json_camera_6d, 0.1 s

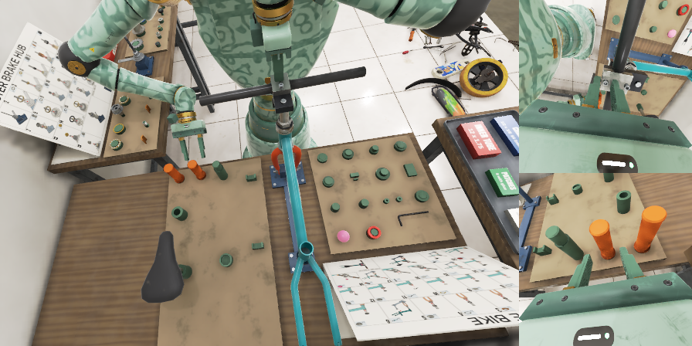R -234 -62 859, 16 97 15, -99 15 7, 50. L 41 -227 528, 13 43 89, 7 90 -44, 19. Base. Camera 787, -13 -43 -90
{"right": {"position": [-0.234, -0.062, 0.859], "rotation": [-0.040, 0.163, -0.986, -0.986, 0.155, 0.066], "gripper": 0.050}, "left": {"position": [0.041, -0.227, 0.528], "rotation": [0.989, -0.122, -0.085, 0.073, 0.896, -0.438], "gripper": 0.019}, "base": [0.000, 0.000, 0.000]}

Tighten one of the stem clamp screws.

{"right": {"position": [-0.234, -0.061, 0.859], "rotation": [-0.040, 0.163, -0.986, -0.986, 0.155, 0.066], "gripper": 0.050}, "left": {"position": [0.042, -0.227, 0.527], "rotation": [0.890, -0.449, 0.084, 0.438, 0.786, -0.437], "gripper": 0.019}, "base": [0.000, 0.000, 0.000]}
